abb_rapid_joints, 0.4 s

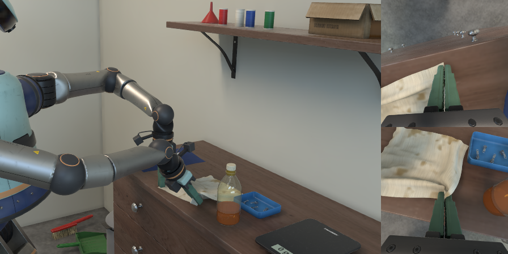R joints 70 -15 -81 50 -122 50 13, 542 223 25, 37 50 -78, 80 -60 0, 2. L joints 90 69 -104 107 -93 76 -105, 403 340 14, -1 -2 -100, -60 80 -1, 2. Torso joints 307. Camera 727 -935 581, -17 95 -28, 98 19 3
T_ROB_R: MoveAbsJ [70.2,-14.8,-81.2,49.8,-121.9,50.2,13.3], vmax, fine, tool0;
T_ROB_R: g_MoveTo 1.9;
T_ROB_L: MoveAbsJ [90.4,68.8,-104.5,106.5,-92.9,76.1,-105.2], vmax, fine, tool0;
T_ROB_L: g_MoveTo 1.6;
Set_torso [307.2];

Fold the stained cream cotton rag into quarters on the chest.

T_ROB_R: MoveAbsJ [72.1,-16.4,-81.7,48.9,-120.3,57.6,15.3], vmax, fine, tool0;
T_ROB_R: g_MoveTo 0.0;
T_ROB_L: MoveAbsJ [90.2,68.7,-104.6,106.4,-93.0,76.1,-105.2], vmax, fine, tool0;
T_ROB_L: g_MoveTo 5.8;
